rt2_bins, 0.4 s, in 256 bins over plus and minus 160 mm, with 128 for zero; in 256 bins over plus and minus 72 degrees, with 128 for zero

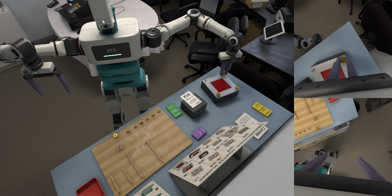R 329 -303 307, 0 0 -100, -1 -100 0, 128. L 130 704 92, 0 0 -100, -6 100 0, 22. Base. Camera 947 166 930, -63 0 -78, 9 99 -7

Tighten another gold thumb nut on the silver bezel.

0 128 128 128 128 128 128 0 128 128 128 128 128 38 228 128 128 128
